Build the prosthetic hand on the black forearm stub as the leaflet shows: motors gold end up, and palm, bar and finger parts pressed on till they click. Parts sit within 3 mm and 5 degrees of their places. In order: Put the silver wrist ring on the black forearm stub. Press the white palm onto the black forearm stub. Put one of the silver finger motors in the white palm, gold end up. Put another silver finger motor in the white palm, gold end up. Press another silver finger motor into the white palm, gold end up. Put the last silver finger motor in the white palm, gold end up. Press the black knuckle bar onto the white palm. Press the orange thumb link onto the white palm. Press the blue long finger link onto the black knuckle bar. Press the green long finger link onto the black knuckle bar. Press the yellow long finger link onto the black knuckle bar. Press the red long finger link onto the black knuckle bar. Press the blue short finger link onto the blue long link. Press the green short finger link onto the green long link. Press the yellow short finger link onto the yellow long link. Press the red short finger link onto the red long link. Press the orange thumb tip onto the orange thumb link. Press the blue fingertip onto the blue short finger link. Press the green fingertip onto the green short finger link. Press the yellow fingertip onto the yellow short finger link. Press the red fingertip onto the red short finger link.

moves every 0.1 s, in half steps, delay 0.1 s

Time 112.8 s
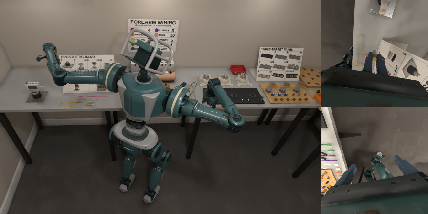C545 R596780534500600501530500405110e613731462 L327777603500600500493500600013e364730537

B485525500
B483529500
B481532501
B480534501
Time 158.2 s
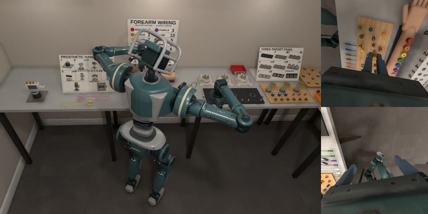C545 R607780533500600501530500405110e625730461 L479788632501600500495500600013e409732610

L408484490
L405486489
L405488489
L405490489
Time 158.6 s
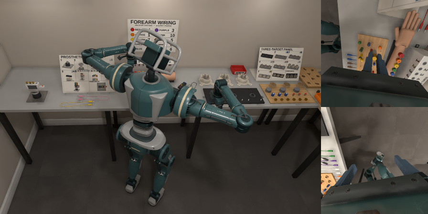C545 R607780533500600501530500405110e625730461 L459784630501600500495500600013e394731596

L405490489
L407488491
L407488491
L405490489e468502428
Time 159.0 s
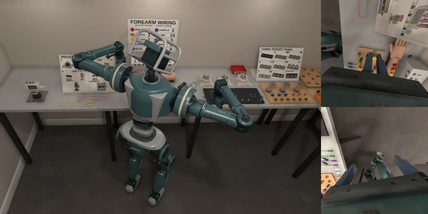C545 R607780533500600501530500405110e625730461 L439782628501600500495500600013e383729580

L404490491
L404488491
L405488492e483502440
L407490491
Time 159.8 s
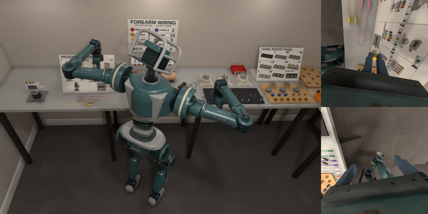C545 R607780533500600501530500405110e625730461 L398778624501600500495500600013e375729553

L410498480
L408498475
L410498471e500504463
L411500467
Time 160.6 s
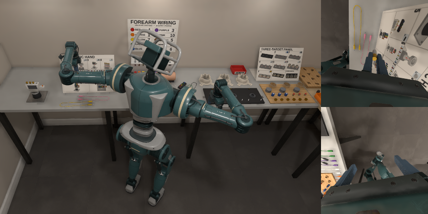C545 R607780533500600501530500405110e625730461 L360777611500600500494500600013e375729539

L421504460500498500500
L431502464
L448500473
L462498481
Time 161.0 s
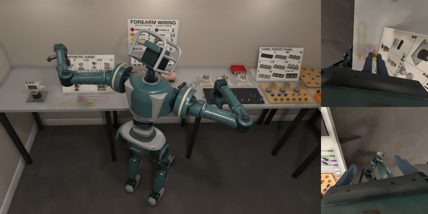C545 R607780533500600501530500405110e625730461 L344778603501600500494500600013e375729535

L479498490e499506501
hold
hold
hold
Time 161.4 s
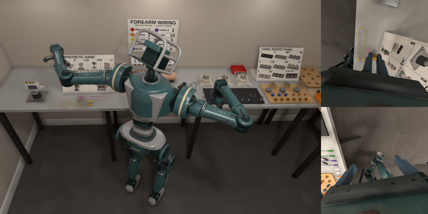C545 R607780533500600501530500405110e625730461 L340778601500600500494500600013e375730535

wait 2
B499501500
B497505500
B494510500
B491516500
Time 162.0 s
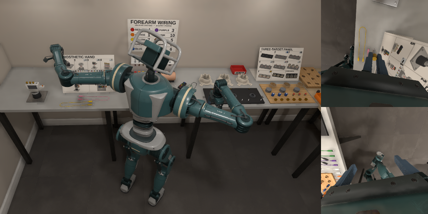C545 R607780533500600501530500405110e624730461 L340777601500600500494500600013e374730535

B488522500
B485527500
B483530500
B482533500
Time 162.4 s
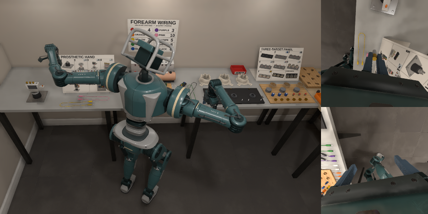C545 R597780533500600501530500405110e614730460 L330777601500600500494500600013e365730535

B481535500
B480536500
B479537500
B479536500
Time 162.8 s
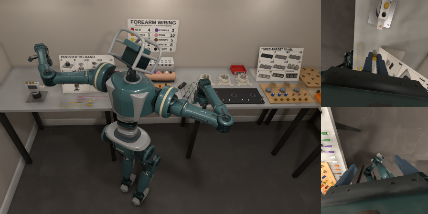C545 R580780532500600500530500405110e597730460 L313778600500600500494500600013e348730534

B481534500
B482532500
B484529500
B486524500
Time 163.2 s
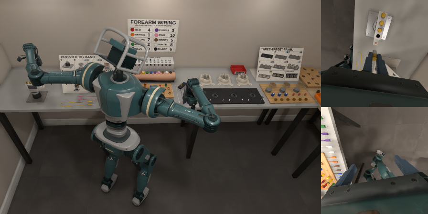C545 R562780532500600501530500405110e580730459 L295778600500600500494500600013e331730534

B489519500
B492514500
B496509500
hold
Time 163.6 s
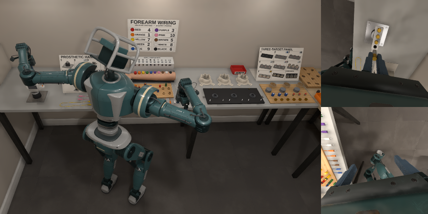C545 R552780531500600501530500405110e570730459 L285778599500600500494500600013e320730533

hold
hold
hold
hold
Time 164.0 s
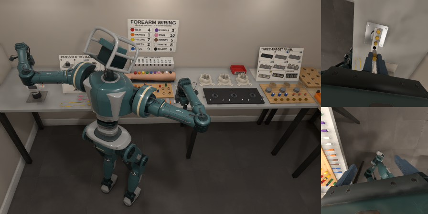C545 R552780531500600501530500405110e569730459 L285777599500600500494500600013e320730533

L501506501
L504512501
L507522501500498500500
L508528503
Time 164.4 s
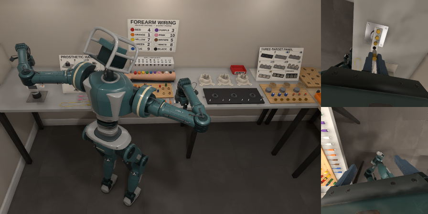C545 R551780531500600501530500405110e569730459 L285779600500600500494500600013e320730533

L508532503
L506532500
L503524500
L501516499
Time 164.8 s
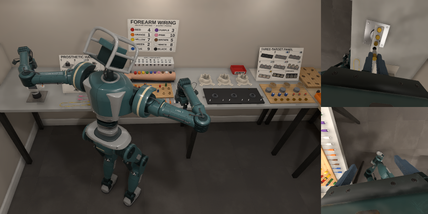C545 R551780531500600501530500405110e569730459 L286785600500600500493500600013e320731533

L500508500
hold
L500500500
hold
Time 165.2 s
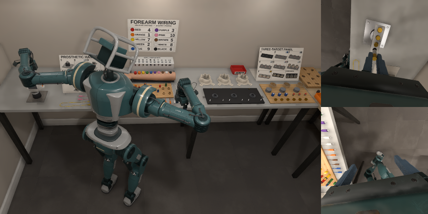C545 R551780531500600501530500405110e569730459 L287788600500600500493500600013e320732532

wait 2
L499502499
L497506500
L497508500
L499508501
L499510501500498500500
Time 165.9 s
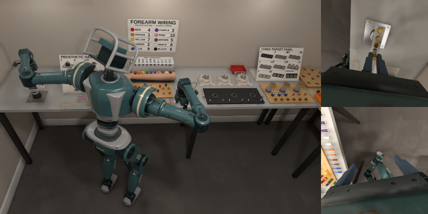C545 R551780531500600501530500405110e569730459 L286789600500600500493500600013e320732533

L500510500
L500510500e500510500
L499512499
L500512500
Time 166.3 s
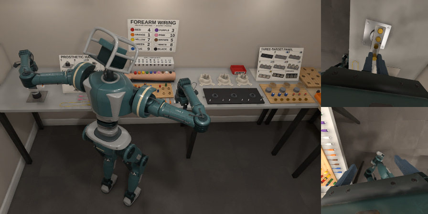C545 R551780531500600500530500405110e569730459 L286791600500600500492500600013e320733533

L500512500
L499512501
L499510501
L500510500
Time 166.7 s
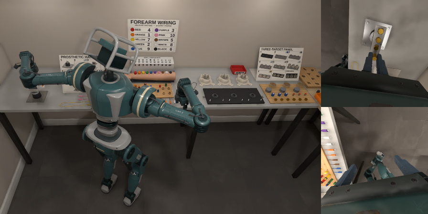C545 R551780531500600501530500405110e569731459 L286794600500600500492500600013e320734533

L499512499
L500512500
L500512500
L500512500
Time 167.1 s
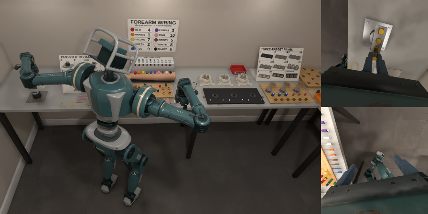C545 R551780531500600501530500405110e569731459 L286796600500600500492500600013e320735533

L500508500
L500506500
hold
hold
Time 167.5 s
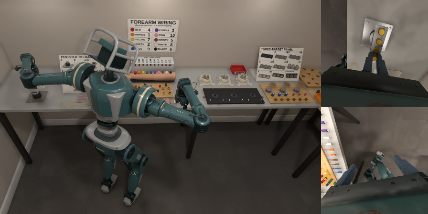C545 R551780531500600501530500405110e569731459 L286798600500600500492500600013e320735533

hold
L500500500500500500516
hold
hold
hold
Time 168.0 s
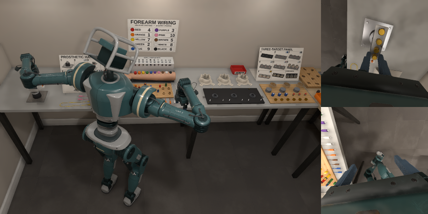C545 R551780531500600501530500405110e569731459 L286798600500600500492500600027e320735533

hold
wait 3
L499484499500500500522
L500466500
L514450503500502500500e501490493
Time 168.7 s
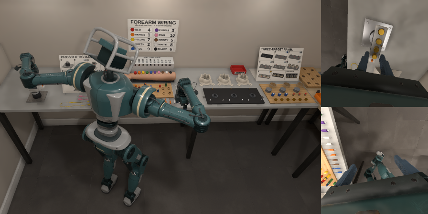C545 R551780531500600501530500405110e569731459 L286796600500600500492500600036e320735533

L531444509500504500500
L556456517500510500500
L579474523500516500500
L590484526500518500500e500502500
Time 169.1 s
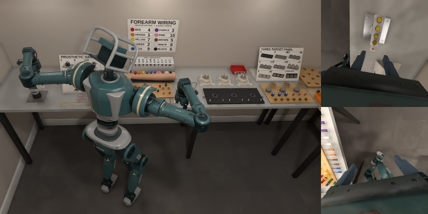C545 R551780531500600500530500405110e569729459 L295786602500600500497500600051e320732532

L593486526499518499500
L593488526499516499500
L593488526501516499500
L586490525501522499500e497504520
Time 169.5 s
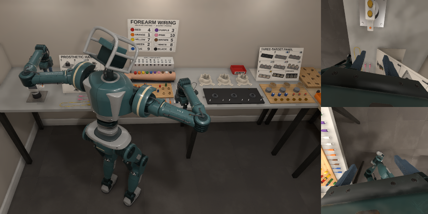C545 R551780531500600501530500405110e569729459 L315783608500600500510500600051e320731533

L579490523499530499500
L575492522499534499500
L573494520500536500500
L576496520501536499500
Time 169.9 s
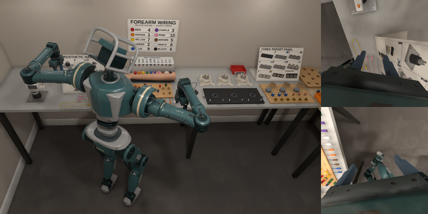C545 R551780531500600501530500405110e569730459 L332781612500600500532500595051e319731538

L580496522500536497500e500504542
L582496520499534499500
L582496520500534500500
L583496522500534500500
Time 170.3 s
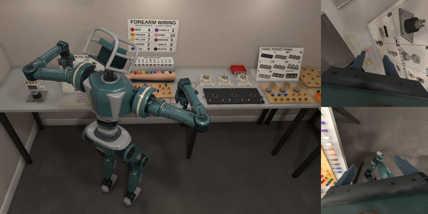C545 R551780531500600501530500405110e569730459 L349780617500600499555500583051e319731547

L585498520500534500500
L586500522500536500500
L586500522501536499500
L585502520501534499500
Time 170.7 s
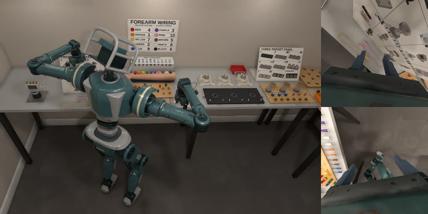C545 R551780531500600501530500405110e569730459 L367780621500600500575501566051e321730560

L585504518500534500500
L586504516499536499500
L585502515499536499500
L583504513500534500500
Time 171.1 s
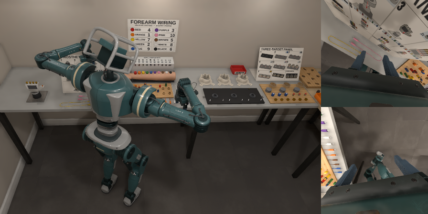C545 R551780531500600500530500405110e569730459 L386780625500600499590500544051e326730576

L586504513500534500500
Re500498500 L589506513501534499500e550494571
L589506513501534499500
L589506513501536499500
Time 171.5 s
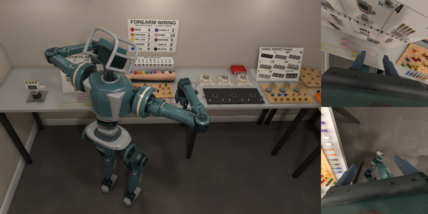C545 R551780531500600500530500405110e569730459 L404781628500600500598500520051e336730592

L589508513500536500500
L589508513500534500500
L588508512500534500500
L585508509501536499500
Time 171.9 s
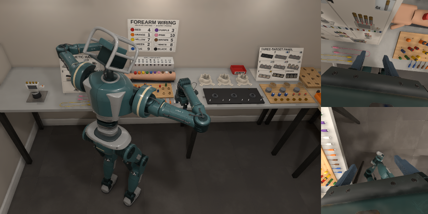C545 R551780531500600500530500405110e569730459 L423783630499600499600501494051e350729606

L582510509501536499500
L578514510500534500500
L575518510500534500500
L578520513501528499500e571502526
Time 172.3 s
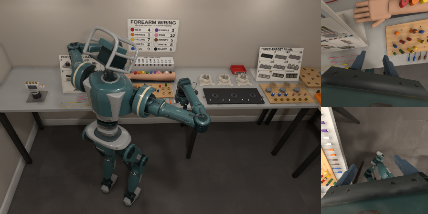C545 R551780531500600500530500405110e569730459 L441786632499600500595501468051e366731615

L585524515500522497500
L589530513500520500500
L589536513500518500500
L589540516501518499500
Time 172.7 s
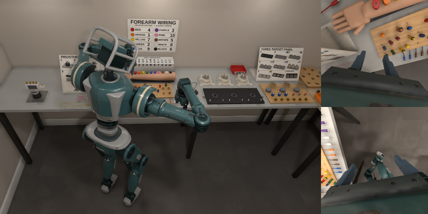C545 R551780531500600501530500405110e569730459 L459791635499600499588501452051e383732620

L585542518501520499500
L579538515501520499500
L569532513500516500500
L555526510500512500500
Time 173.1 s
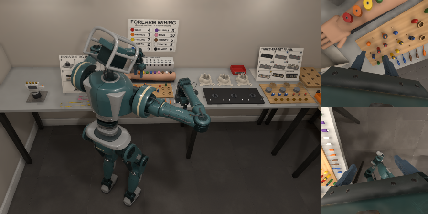C545 R551780531500600500530500405110e569730459 L477800638499600500580500440051e402737621

L538520507501510499500
L518510504
hold
L501500501
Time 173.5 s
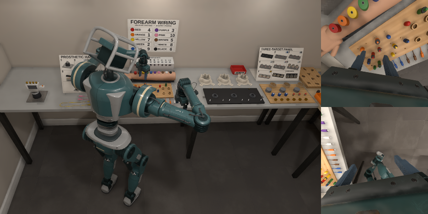C545 R551780531500600501530500405110e569730459 L483803639500600500577500436051e412739619

L500500500
hold
B502497500
B504494500
B508490500
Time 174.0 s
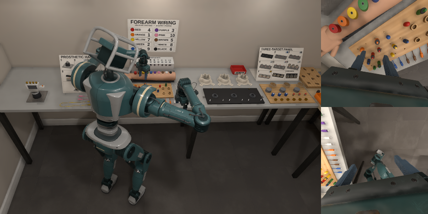C545 R552780531500600501530500405110e569730459 L484803640500600500577500436051e412739619

B511485500
B514481500
B516477500
B518474500
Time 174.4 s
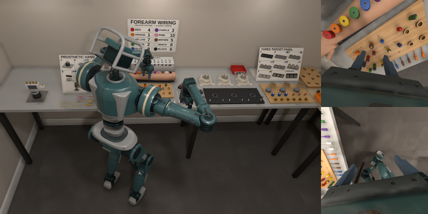C545 R560780533500600501530500405110e577730460 L492803641500600500577500436051e419739620

B520471500
B523468500
B525466500
B526464500
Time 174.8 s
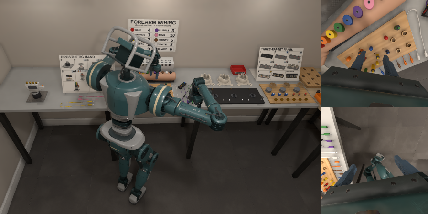C545 R576780535500600501530500405110e591730462 L508803643500600500577500436051e434739622

B527463499
B527462499
B527461500
B527461500
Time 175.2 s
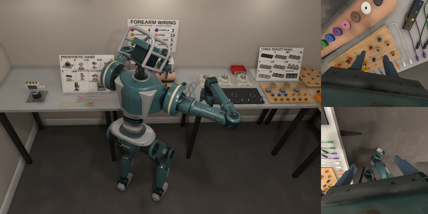C545 R596780538500600501530500405110e611730465 L528803646500600500577500436051e454739625

B527462500
B527463500
B526465500
B524467500
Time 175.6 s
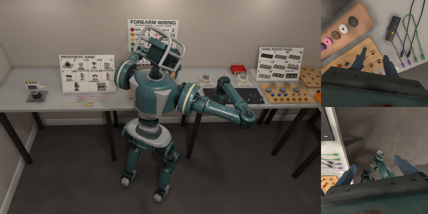C545 R615780541500600501530500405110e631730468 L548803649500600500577500436051e473739628

B522469500
B520472500
B518476500
B515479500
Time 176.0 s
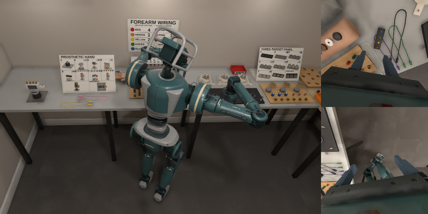C545 R631780543500600501530500405110e647730470 L563803651500600500577500436051e490739631

B512483500
B509487500
B506491500
B503495500
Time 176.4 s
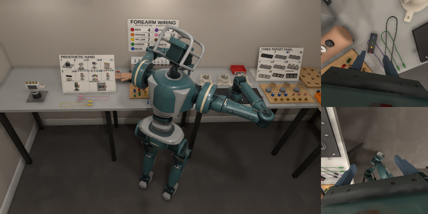C545 R640780544500600501530500405110e656730471 L572803652500600500577500436051e499739632

hold
hold
hold
hold
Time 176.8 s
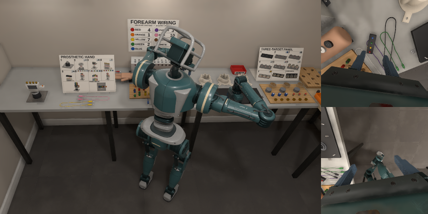C545 R640780544500600501530500405110e658730471 L572803652500600500577500436051e501739632

Re501512501
L499506501
L496512501
L494518503
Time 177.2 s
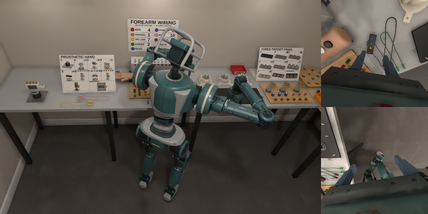C545 R640780544500600501530500405110e658731472 L572804653500600500577500436051e500740632

L494526503
L493532504
L491534506
L491536506
